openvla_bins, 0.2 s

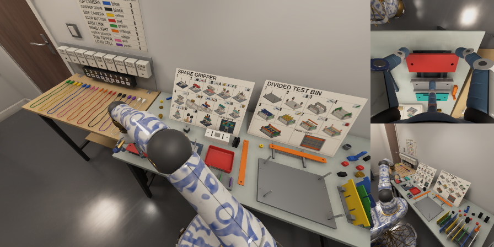R -243 119 736, 0 66 75, -64 -57 51, 104, tips 0 -60 147, 52 30 147, -52 30 147. Base. Camera 1477, 0 -67 -75

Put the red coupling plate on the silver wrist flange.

129 133 133 128 128 128 187 128 128 128 128 128 128 128 128 128 128 128 128
